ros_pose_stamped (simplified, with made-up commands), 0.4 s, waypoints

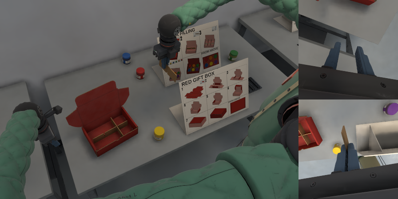R 607 -108 334, 0 0 -100, -35 -94 0, 2. L 774 423 217, -4 -13 -99, -95 31 0, 32. Base. Camera 227 562 1076, 34 -50 -80, -80 -60 4
right_pose: {position: {x: 0.6074, y: -0.1082, z: 0.3339}, orientation: {x: 0.984, y: -0.176, z: -0.001, w: 0.002}}
right_gripper: {position: 0.0023}
left_pose: {position: {x: 0.7736, y: 0.4234, z: 0.2170}, orientation: {x: 0.584, y: -0.809, z: 0.040, w: 0.056}}
left_gripper: {position: 0.0324}
base: {forward: 0.0000, left: 0.0000, turn_left: 0.000}

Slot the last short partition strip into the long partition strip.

right_pose: {position: {x: 0.6596, y: 0.0407, z: 0.2987}, orientation: {x: 0.986, y: -0.164, z: 0.000, w: 0.000}}
right_gripper: {position: 0.0003}
left_pose: {position: {x: 0.7738, y: 0.4235, z: 0.2168}, orientation: {x: 0.584, y: -0.808, z: 0.040, w: 0.056}}
